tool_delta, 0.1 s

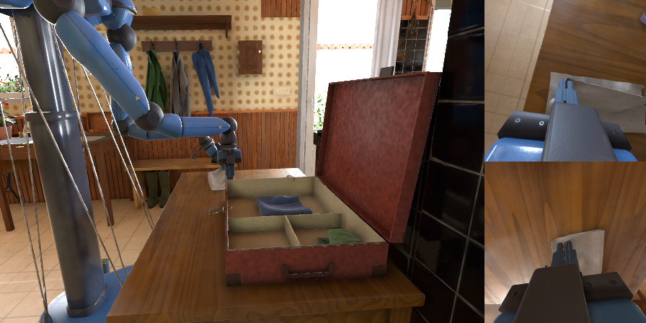R -60 348 1085, 0 100 0, -98 0 -21, 6. L -95 342 1276, 56 82 8, 13 0 -99, 2. Base. Camera 388, -1 24 97, 100 2 0

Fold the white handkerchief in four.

R500496504500500500494 L501500506500499500498 B500500500
